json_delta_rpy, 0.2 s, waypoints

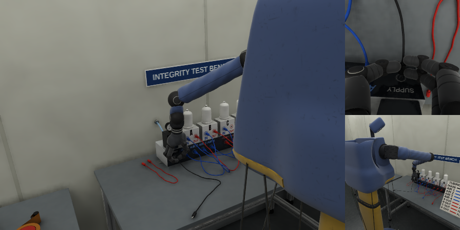R 805 -65 49, 11 -1 -99, 11 99 0, 4, tips 0 -15 159, 15 11 159, -15 14 161. Base. Camera -361 719 799, 79 -52 -32, -57 -82 -6

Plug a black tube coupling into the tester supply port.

{"arm": {"position": {"x": 2.8, "y": 0.0, "z": 0.0}, "rotation": {"roll": 0.0, "pitch": -0.1, "yaw": 0.0}, "grip": 0.00, "thumb": {"thumb_x": 0.0, "thumb_y": 18.6, "thumb_z": -12.5}, "index": {"index_x": 0.0, "index_y": -13.2, "index_z": -8.0}, "middle": {"middle_x": 0.0, "middle_y": -17.4, "middle_z": -9.9}}}
